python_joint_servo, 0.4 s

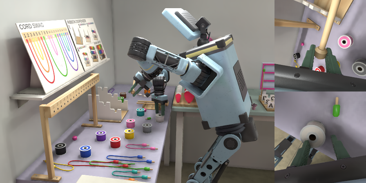R joints 105 5 -105 106 -96 73 41, 330 55 51, -7 5 -100, 87 -49 -8, 50. L joints 144 38 -126 138 -119 84 39, 445 220 219, 61 28 -74, -66 -35 -67, 24. Torso joints 456. Base. Camera -261 1578 685, 43 -86 -29, -90 -44 -2
right.servo_j([1.836, 0.084, -1.832, 1.843, -1.680, 1.280, 0.717])
right.gripper.move(0.050)
left.servo_j([2.519, 0.655, -2.194, 2.412, -2.071, 1.470, 0.678])
left.gripper.move(0.024)
torso.move(0.456)
base.move(0.000, 0.000, 0.000)

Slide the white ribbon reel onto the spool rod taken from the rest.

right.servo_j([1.839, 0.069, -1.842, 1.842, -1.694, 1.286, 0.732])
right.gripper.move(0.071)
left.servo_j([2.519, 0.654, -2.194, 2.410, -2.071, 1.470, 0.677])
left.gripper.move(0.000)
